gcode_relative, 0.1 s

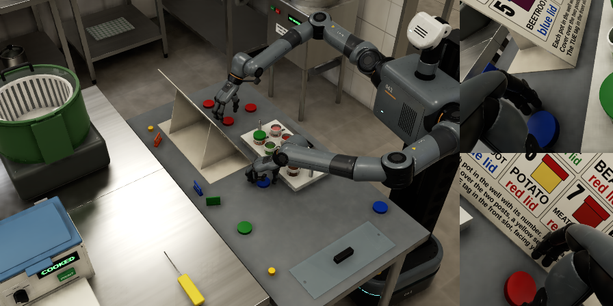R 586 -470 48, 0 0 -100, 96 26 0, 66, tips 16 6 124, 27 88 125, 6 88 125, -13 40 67. L 618 -93 20, 0 0 -100, -79 61 0, 59, tips 17 -9 124, 27 -84 124, 6 -85 124, -13 -40 67. Base. Camera 1240 1019 1349, -29 -67 -68, -90 43 -3

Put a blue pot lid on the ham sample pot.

T1 G91 G1 X0.0 Y0.0 Z0.0 A0.0 B0.0 C0.0 S66.0
T2 G91 G1 X-0.1 Y-0.1 Z-1.2 A0.0 B0.0 C0.0 S57.2
T2 M100 (thumb) -0.4 4.3 0.0
T2 M100 (index) -0.2 -1.2 -0.5
T2 M100 (ring) 0.2 0.0 1.3
